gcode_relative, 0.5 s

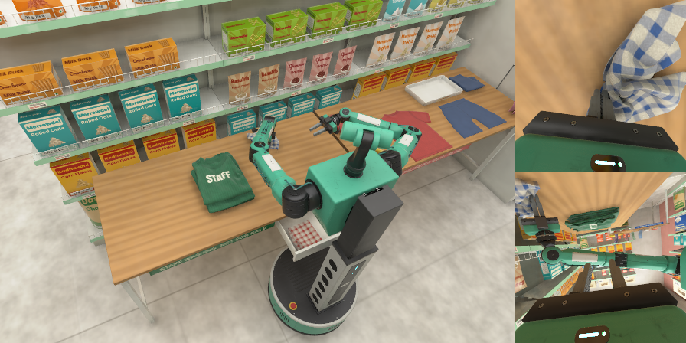R 544 -171 1054, 1 97 -26, -100 1 0, 33. L 752 6 814, 3 -2 -100, 84 -54 4, 2. Base. Camera -528 764 2359, 56 -30 -77, -43 -90 4

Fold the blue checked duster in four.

T1 G91 G1 X-0.1 Y0.3 Z0.1
T2 G91 G1 X-27.4 Y11.9 Z59.9 A0.7 B1.3 C2.9 S0.5
